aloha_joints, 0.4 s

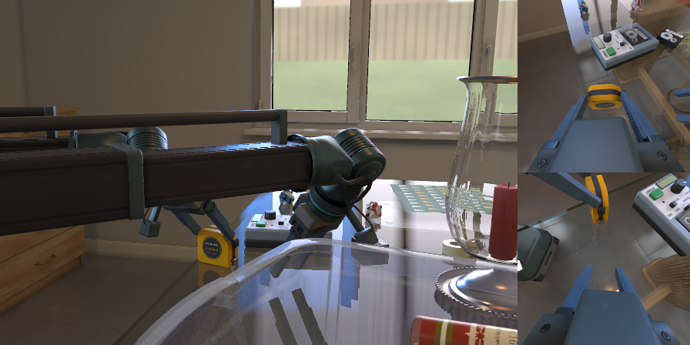R joints 2 185 199 33 -97 -100, 812 -70 32, -9 54 -84, 99 17 0, 44. L joints -18 66 106 -37 -61 58, 743 76 65, 62 36 -70, 50 -87 1, 63. Torso joints 492. Camera 349 -704 335, 53 83 -18, 84 -54 0
[-0.316, 0.066, 0.106, -0.653, -1.069, 1.017, 0.79, 0.036, 0.185, 0.199, 0.570, -1.684, -1.745, 0.55, 0.492]

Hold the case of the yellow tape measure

[-0.225, 0.061, 0.101, -0.456, -0.897, 0.654, 0.73, -0.053, 0.181, 0.194, 0.533, -1.629, -1.666, 0.55, 0.492]
